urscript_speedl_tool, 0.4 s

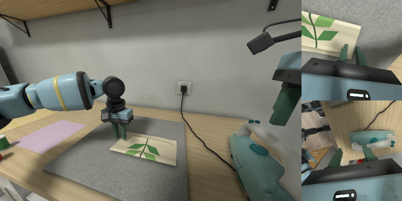R 244 103 139, 0 100 0, 27 0 96, 60. L -127 283 348, 2 100 -1, -96 2 27, 24. Camera 319, 0 34 94, 100 0 0

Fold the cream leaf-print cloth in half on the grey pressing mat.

speedl(in_tool([0.000, 0.000, 0.000, 0.00, 0.00, 0.00]), a=5) # right
rq_move(115) # right
speedl(in_tool([0.002, 0.000, 0.030, 0.00, 0.00, 0.00]), a=5) # left
rq_move(200) # left
